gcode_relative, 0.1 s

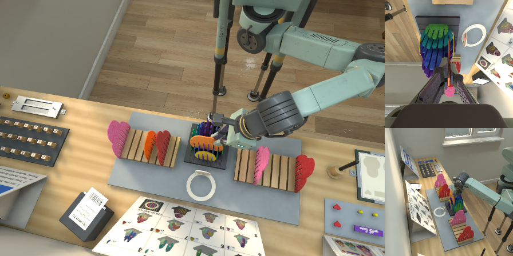R 650 -61 1022, 1 -43 -90, 100 2 0, 3. Camera 870 -55 1650, -36 -14 -92, -22 97 -6

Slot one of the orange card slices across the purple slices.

G91 G1 X0.0 Y0.0 Z-2.4 A0.0 B0.0 C0.0 S0.0
